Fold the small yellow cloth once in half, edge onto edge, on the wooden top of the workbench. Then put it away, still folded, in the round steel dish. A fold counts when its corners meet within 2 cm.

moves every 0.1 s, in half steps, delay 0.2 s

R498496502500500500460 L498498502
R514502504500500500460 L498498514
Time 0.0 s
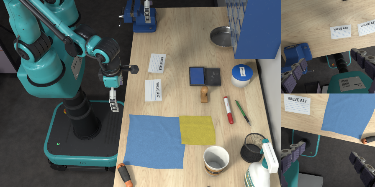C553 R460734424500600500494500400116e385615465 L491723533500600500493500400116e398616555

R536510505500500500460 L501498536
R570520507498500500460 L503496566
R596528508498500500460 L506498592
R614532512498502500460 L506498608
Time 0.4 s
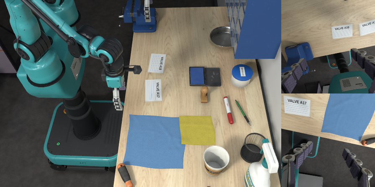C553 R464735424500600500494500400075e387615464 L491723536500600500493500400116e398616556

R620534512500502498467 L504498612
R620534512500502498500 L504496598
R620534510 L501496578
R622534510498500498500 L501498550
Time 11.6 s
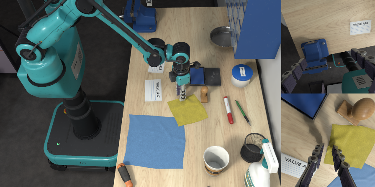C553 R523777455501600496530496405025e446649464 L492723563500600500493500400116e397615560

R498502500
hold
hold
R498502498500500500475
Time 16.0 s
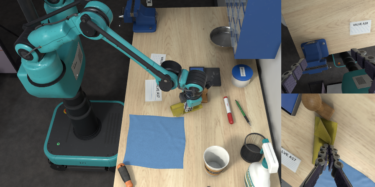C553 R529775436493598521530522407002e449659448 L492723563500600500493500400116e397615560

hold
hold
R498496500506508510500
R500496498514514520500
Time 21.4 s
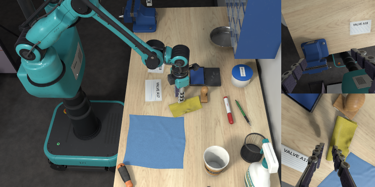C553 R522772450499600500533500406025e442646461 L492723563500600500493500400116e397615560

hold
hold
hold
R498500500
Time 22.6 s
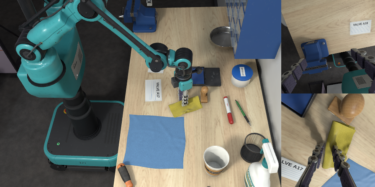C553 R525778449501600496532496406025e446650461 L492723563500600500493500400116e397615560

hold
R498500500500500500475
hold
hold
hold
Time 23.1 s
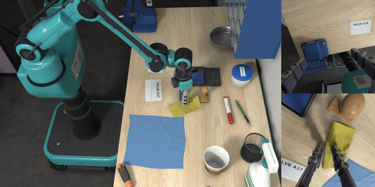C553 R525778449501600496533496406025e446651461 L492723563500600500493500400116e397615560

hold
R500500500
hold
R500502500
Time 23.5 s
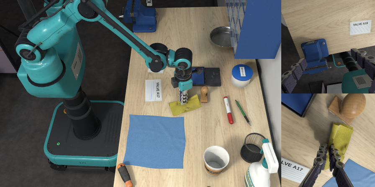C553 R525778449501600496533496406007e446651462 L492723563500600500493500400116e397615560

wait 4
R498476498
R498454498
R498430502
R498418512
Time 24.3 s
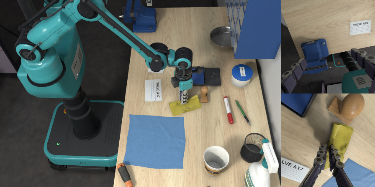C553 R525775449501600496533496406006e445649462 L493723563500600500493500400116e397615560

R503412534502504496500
R507410556504506492500
R513414578506508490500
R520420592508510488500
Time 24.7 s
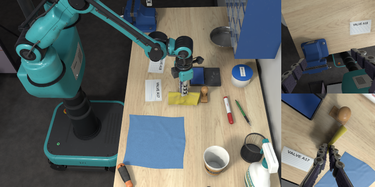C553 R525763452502600497531496405006e440643463 L492723563500600500493500400116e397615560

R532438597508514482500
R544454599510516478500
R560472597510520472500
R570484595509524468500
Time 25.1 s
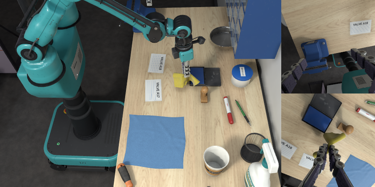C553 R530750468510599500524497403006e433636469 L492723563500600500493500400116e397615560

R578496595509526464500
R580502593511524464500
R580508591511522466500
R579512587510520470500
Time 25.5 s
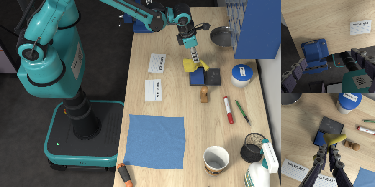C553 R542748485529596502510499400006e433636475 L492723563500600500493500400116e397615560

R579520583510518474500
R579524579510516478500
R577528575510514480500
R573528571510512480500
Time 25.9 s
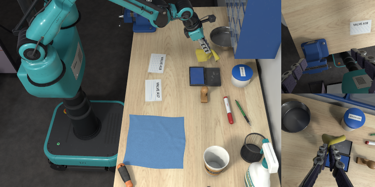C553 R558751502546589503497505400006e440644483 L492723563500600500493500400116e397615560

R561524559508510482500
R547518545506508486500
R526510524
hold
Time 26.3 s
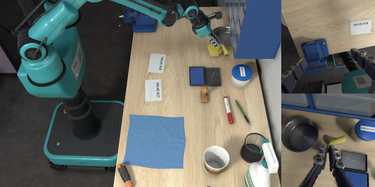C553 R569756513555584504491510401006e445651488 L492723563500600500493500400116e397615560

R502498500
hold
hold
hold
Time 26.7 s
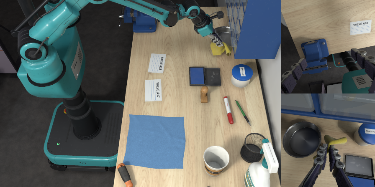C553 R572757515557582504490511401006e447654489 L492723563500600500493500400116e397615560

hold
hold
R498498496
hold
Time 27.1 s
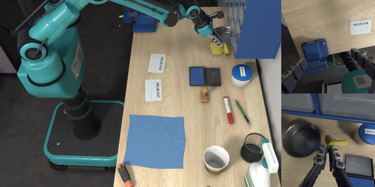C553 R572757515557582504490511401006e447654489 L492723563500600500493500400116e397615560

hold
hold
hold
hold
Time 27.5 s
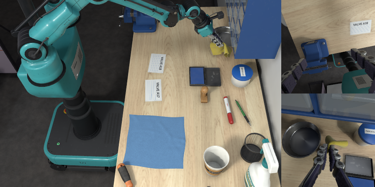C553 R572757515557582504490511401006e447655489 L492723563500600500493500400116e397615560

hold
hold
hold
hold
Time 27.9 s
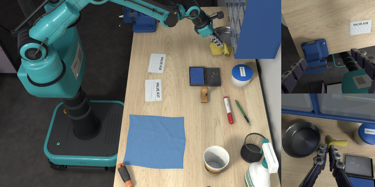C553 R572757515556582504490511401006e447655489 L492723563500600500493500400116e397615560

R498496502
R504502522
R513508544
R521514566
R525518578
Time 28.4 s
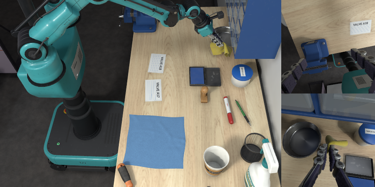C553 R572757517556582504490512401006e448656491 L492723563500600500493500400116e397615560

R525520582502500500500
R521522580504500500500
R519524574508502502500
R517526568510502502500
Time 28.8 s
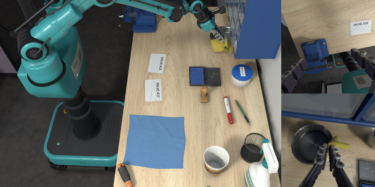C553 R576761529556583504490511401006e450663496 L492723563500600500493500400116e397615560

R515528558510502504500
R513532550510502504500
R511532540510502504500
R508530530510502502500
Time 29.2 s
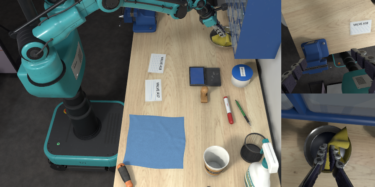C553 R580767542554584507488516402006e454677502 L492723563500600500493500400116e397615560

R504518516
R500506506
hold
hold
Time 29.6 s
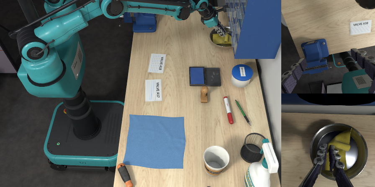C553 R582772548553584511487521403006e455683503 L492723563500600500493500400116e397615560

hold
R498496498500500500516
hold
hold
hold
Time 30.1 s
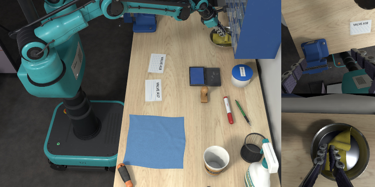C553 R582772548553584511487521403015e455684503 L492723563500600500493500400116e397615560

R496494498
R486478496
R474458494
R462440491
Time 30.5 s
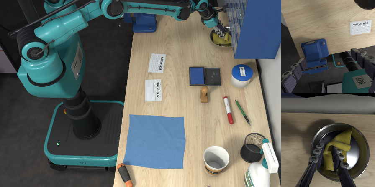C553 R582772548553584511487521403022e455682503 L492723563500600500493500400116e397615560

R454430487500500502500
R448422481498500506500
R442416477498500512500
R436410473498500516500
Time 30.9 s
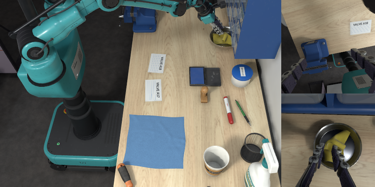C553 R575762546553584511487521403022e450667502 L492723563500600500493500400116e397615560

R433410469498500518500
R442424473496500516500
R456442479498500512500
R476466488
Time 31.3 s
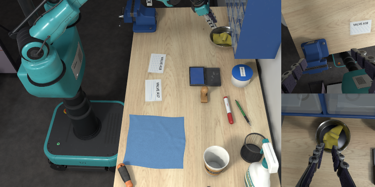C553 R565747542545589510485518403022e443652498 L492723563500600500493500400116e397615560

hold
hold
hold
hold
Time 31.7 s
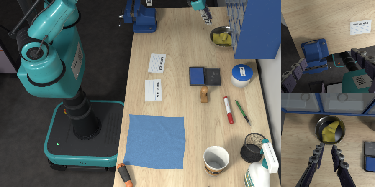C553 R560742540541591509484517403022e441649497 L492723563500600500493500400116e397615560

R508514496496500488484
R520530494492502474500
R530546492487502464500
R534548491487502460500
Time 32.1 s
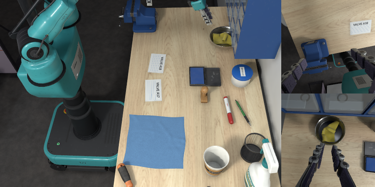C553 R561742540543590509485517403022e441649497 L492723563500600500493500400116e397615560

R534548491487502458500
R536544491487502458500
R538542491489502468500
R542542491492502478500
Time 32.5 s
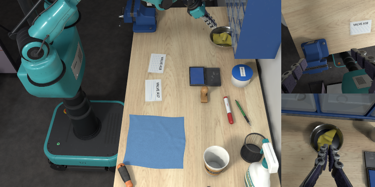C553 R567751539562578502487513402003e443653500 L492723563500600500493500400116e397615560

R548540491496500486500
R550540489496500488500
R552538487496500490500
R550536489496500490500
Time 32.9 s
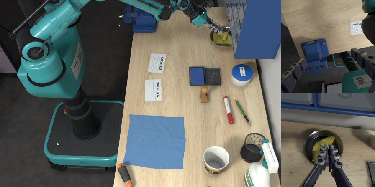C553 R576760537575567497488510401003e449666503 L492723563500600500493500400116e397615560

R546532489496500490500
R540528491498500492500
R526516496498500494500
hold
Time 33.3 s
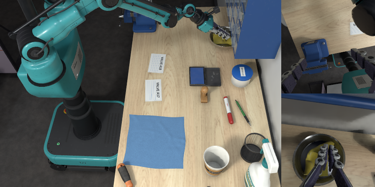C553 R584767536578563496488508401003e452675504 L492723563500600500493500400116e397615560

R500498498
hold
hold
R490488500514510500529
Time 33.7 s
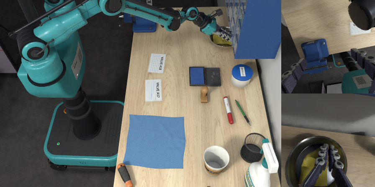C553 R588769535579561495489507401003e454680504 L492723563500600500493500400116e397615560

R482480502526520502500
R474474504534526501500
R472474504536528501500
R474476504536528501500
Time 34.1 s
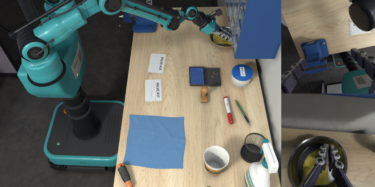C553 R587768536579561495484514402007e453678504 L493723563500600500493500400116e397615560

R476476504536528501500
R478482504534530503500
R482486502532530505500
R486490502532530505500
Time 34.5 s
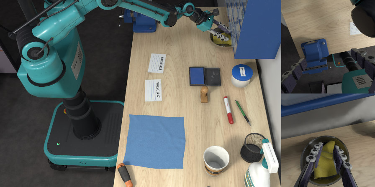C553 R582765537577563495467534412032e451672504 L492723563500600500493500400116e397615560

R488490500532532507500
R488492500532532507500
R488492502530532508500
R488492502530532508500
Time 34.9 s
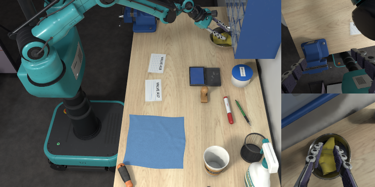C553 R580763537573568494448550431032e450669504 L492723563500600500493500400116e397615560

R486494502532532507500
R488494502532532507500
R490494502532532507500
R490494502532532507500
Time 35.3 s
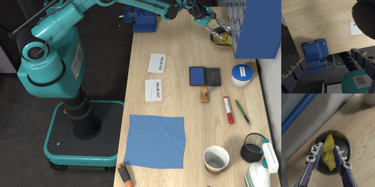C553 R578762538569572493435558450032e449668504 L492723563500600500493500400116e397615560

R490496500532532507500
R492498500532532507500
R494500500530532508500
R500506502530532506500
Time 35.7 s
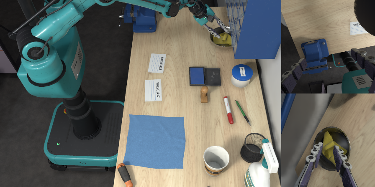C553 R576762539565576494425562476032e449668504 L492723563500600500493500400116e397615560

R504512502528534506500
R510518500526534506500
R514522498524532506500
R512516498516522502500
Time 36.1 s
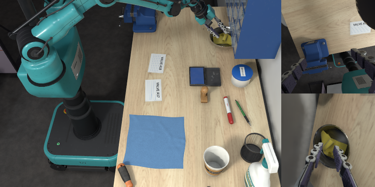C553 R577764539560580496420560507032e451671504 L492723563500600500493500400116e397615560

hold
hold
hold
hold
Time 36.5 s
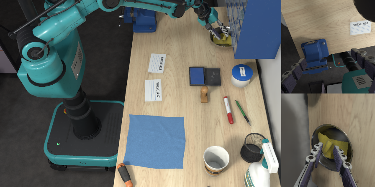C553 R579767539558581496421557522032e452674504 L493723563500600500493500400116e397615560

hold
R506506496
R514514494
R520520494
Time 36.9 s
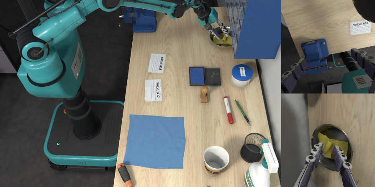C553 R579767539558581496421557522032e452674504 L492723563500600500493500400116e397615560

R518518494
R512510496
hold
hold
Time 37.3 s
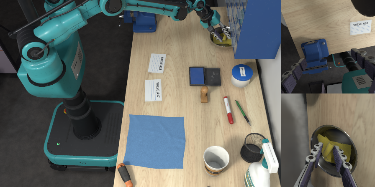C553 R582771539558581496421557522032e454680504 L492723563500600500493500400116e397615560

R498498498
hold
hold
hold
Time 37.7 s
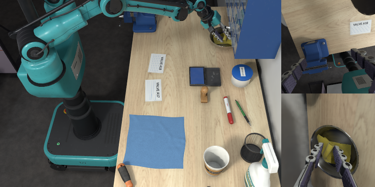C553 R583771539558581496421557522031e455681503 L492723563500600500493500400116e397615560

R498498498502500500468
hold
hold
hold
hold
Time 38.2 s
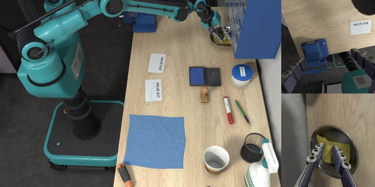C553 R583772539558581496421557522020e455681503 L492723563500600500493500400116e397615560

hold
R498486500490490490500
R500478500482480482500
R500474504476472476500
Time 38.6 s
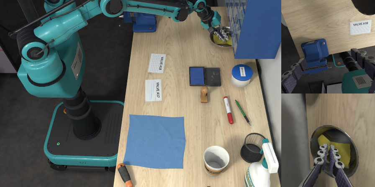C553 R583772539558581496421557522005e455681503 L492723563500600500493500400116e397615560

R500474504474472476500
R500478506472472478500
R502482506470472480500
R504484506468474483500
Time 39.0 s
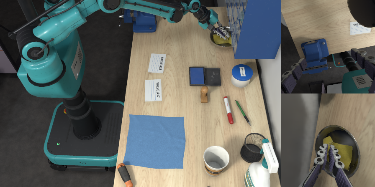C553 R583767539570571495429570497005e452676505 L492723563500600500493500400116e397615560

R504486506466474485500
R506488508464474485500
R504492508464474485500
R506492508466474485500
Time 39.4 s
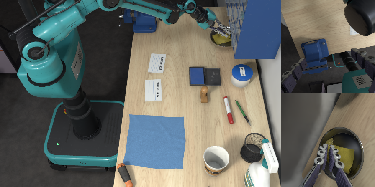C553 R584766541577563494437574474005e452676506 L492723563500600500493500400116e397615560

R506492508466474487500
R506492508466474489500
R506494510464474493500
R508496510462474497500
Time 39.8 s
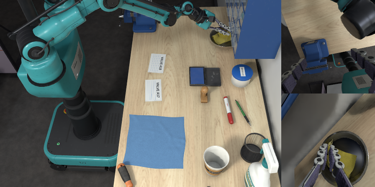C553 R586765542583555494450570449005e452677507 L492723563500600500493500400116e397615560

R510498510462476501500
R510500510462476503500
R510500510462476503500
R510500510462476503500
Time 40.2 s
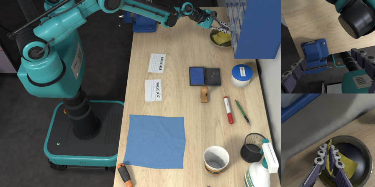C553 R588765545585552495461557427005e452680508 L492723563500600500493500400116e397615560

R510500510462476503500
R508502508462476503500
R508504508462474505500
R508506506462474507500
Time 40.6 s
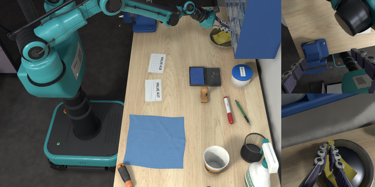C553 R590766547585553495474534410005e453684509 L492723563500600500493500400116e397615560

R508506504462474509500
R508506504464476511500
R508506504466476511500
R504504502476484508500
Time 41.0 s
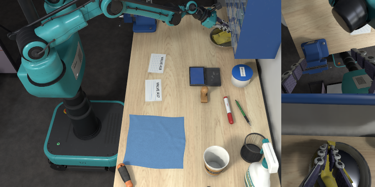C553 R592767548583555496486513402005e453687509 L492723563500600500493500400116e397615560

hold
hold
hold
R498496498500500500515
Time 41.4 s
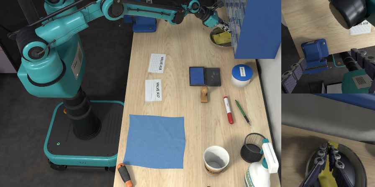C553 R593769549581558495495499400005e454690509 L492723563500600500493500400116e397615560

hold
hold
hold
hold
hold
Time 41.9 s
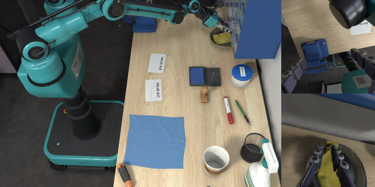C553 R593769549581559495495499400020e454690509 L492723563500600500493500400116e397615560

R496494498
R488488502
R478480506
R460468509
R446458507
R446458503
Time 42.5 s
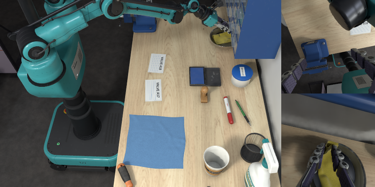C553 R591767549581559495495499400020e453685510 L492723563500600500493500400116e397615560

R464472499
hold
hold
hold
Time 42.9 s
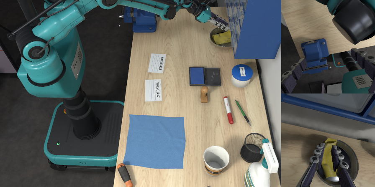C553 R583761550581558495495499400020e450675510 L492723563500600500493500400116e397615560

hold
hold
hold
R490490474502500508500
